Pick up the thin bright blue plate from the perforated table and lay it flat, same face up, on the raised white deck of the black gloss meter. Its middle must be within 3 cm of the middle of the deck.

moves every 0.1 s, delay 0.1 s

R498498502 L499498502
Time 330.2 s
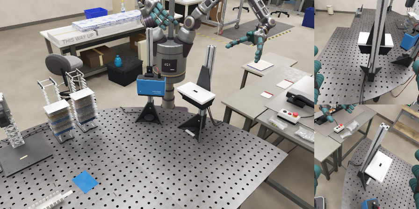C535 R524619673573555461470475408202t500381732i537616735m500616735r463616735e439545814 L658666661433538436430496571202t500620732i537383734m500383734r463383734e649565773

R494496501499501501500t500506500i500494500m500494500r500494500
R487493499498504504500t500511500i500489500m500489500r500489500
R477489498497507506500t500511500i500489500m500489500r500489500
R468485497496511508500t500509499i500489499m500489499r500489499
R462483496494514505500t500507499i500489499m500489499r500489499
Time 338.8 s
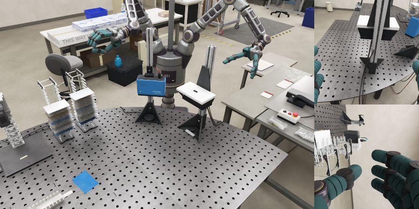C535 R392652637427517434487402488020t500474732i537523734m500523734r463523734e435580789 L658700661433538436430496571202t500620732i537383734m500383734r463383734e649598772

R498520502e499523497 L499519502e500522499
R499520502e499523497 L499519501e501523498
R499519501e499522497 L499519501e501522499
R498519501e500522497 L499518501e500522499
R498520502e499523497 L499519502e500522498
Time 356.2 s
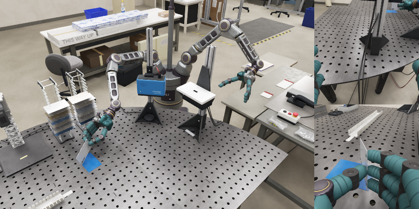C535 R384792549458532415410500545000t500488730i537511734m500511734r463511734e405717722 L658753661433537436430496572202t500620732i537383734m500383734r463383734e649652773

R518497528505499497500
R515498525505500497500
R508499516504500498500
hold
hold
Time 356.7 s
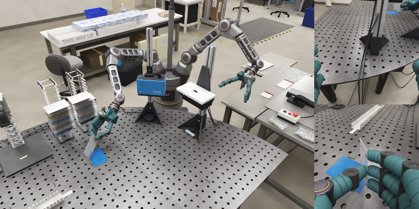C535 R391790561460537416410500544000t500487730i537511733m500511734r463511734e402705729 L658754661433537436430496571202t500620732i537383734m500383734r463383734e649652773

Rt500518492m500486493r500486493
hold
R500496502
R499491501
R500487498
R500485494501499500500
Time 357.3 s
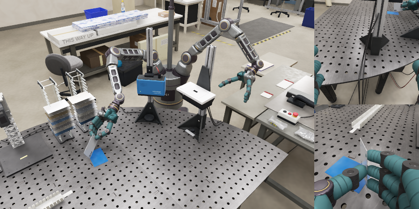C535 R391789561460538417410500543000t500487730i537511734m500511733r463511733e402704730 L658754661433538436430496571202t500620732i537383734m500383734r463383734e649652773

R503490481500497500500
R506498470499496500500
R505507475
R502511491498499501500
R501508503
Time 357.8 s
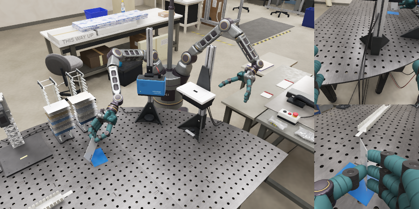C535 R393788550463539416408500540000t500487730i537511734m500511733r463510733e407706724 L658754661433538436430496571202t500620732i537383734m500383734r463383734e649652773

R502506506
R505503506500499500500 L500498502
R507501508501499499500
R510499511501498499500e496497505
R512498514502497499500e495495507
